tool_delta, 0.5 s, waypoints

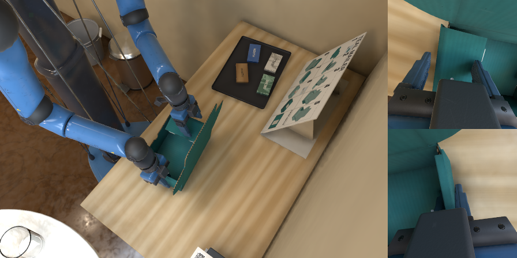R -143 1091 367, 33 93 -17, -45 0 -89, 13. L -49 1024 565, 27 95 -13, -45 1 -89, 76. Base. Camera 1912, -4 88 47, 100 4 0

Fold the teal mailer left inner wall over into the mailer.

R500500500500500500491 L499496515500504500499 B500500500
